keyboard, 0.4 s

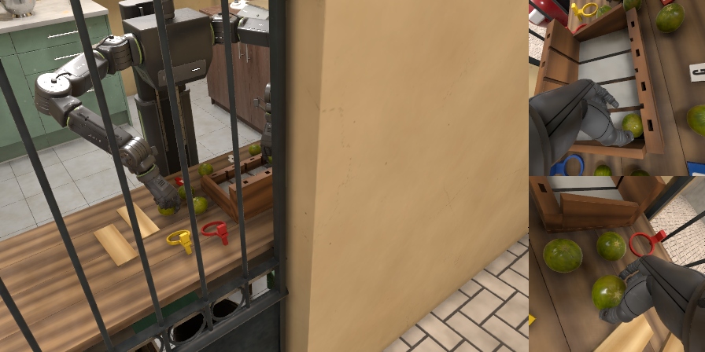R -314 805 1000, -17 97 15, 89 22 -39, 34, tips 13 7 104, 13 70 105, 5 37 53, -8 35 47, -18 35 43. L 0 765 1229, 13 94 31, 38 -34 86, 30, tips 13 -10 104, 13 -68 106, 5 -36 62, -8 -34 56, -18 -33 50. Base. Camera 841, -2 57 82, 100 3 0

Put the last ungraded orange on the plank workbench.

R> f2 x15 L> x1
